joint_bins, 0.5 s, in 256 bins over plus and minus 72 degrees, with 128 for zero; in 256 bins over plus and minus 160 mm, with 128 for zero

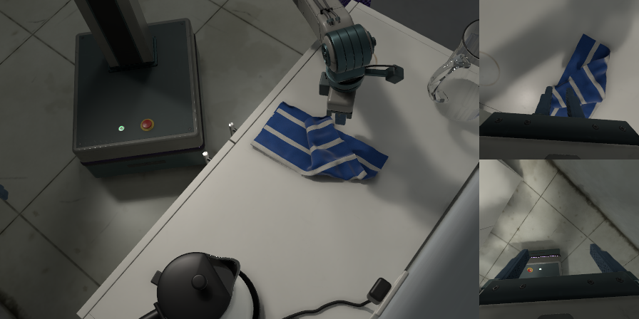R joints 24 0 88 0 -112 0, 600 -239 749, 0 0 -100, 0 -100 0, 110. L joints 30 44 80 39 -110 62, 578 589 877, 3 3 -100, 94 -34 2, 24. Torso joints 710. Camera 1101 413 1839, -42 -4 -91, 10 99 -9

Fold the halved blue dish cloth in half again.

128 128 128 128 128 128 255 124 130 132 134 126 156 55 128
